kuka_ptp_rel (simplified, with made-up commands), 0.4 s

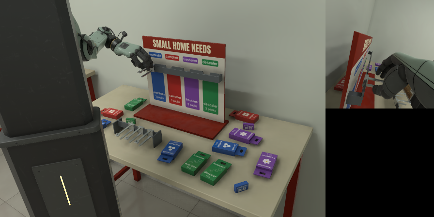R joints 16 28 61 -59 -114 126, 500 -331 1027, -14 -48 -86, -82 -43 38, 33, tips 20 29 148, 31 81 150, 8 81 149, -14 48 79. Torso joints 843. Base. Camera -857 -204 1522, 87 -12 -47, -18 -98 -9

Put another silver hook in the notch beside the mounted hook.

PTP_REL {A1 0.15, A2 -0.72, A3 2.70, A4 0.26, A5 -0.41, A6 -2.12}
GRIP(28.3)
SET_thumb({thumb_x 0.1, thumb_y 1.8, thumb_z 0.0})
SET_index({index_x 0.0, index_y -3.1, index_z 0.0})
SET_middle({middle_x 0.5, middle_y -1.5, middle_z 0.0})
SET_ring({ring_x 0.0, ring_y 0.2, ring_z 1.4})
